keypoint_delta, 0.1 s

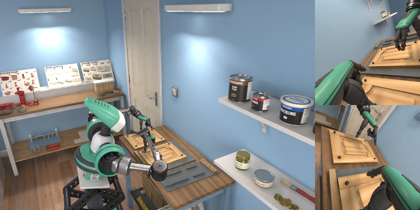R -98 988 1586, -2 100 6, 29 -5 96, 96, tips 15 -11 123, 24 102 126, 7 106 126, -10 41 64, -21 39 58. L -116 980 1853, 21 91 -36, -87 34 35, 72, tips 15 12 123, 15 -105 124, 6 -44 74, -10 -40 66, -21 -40 59. Base. Camera 1089, -1 38 93, 100 2 0

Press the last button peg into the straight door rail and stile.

R527490473497502508497496508t500498499i500503499m500501500r500500502l500500500 L500500500504499498496502501t500499500i500500500m500500500r500500500l500500500 B500500500
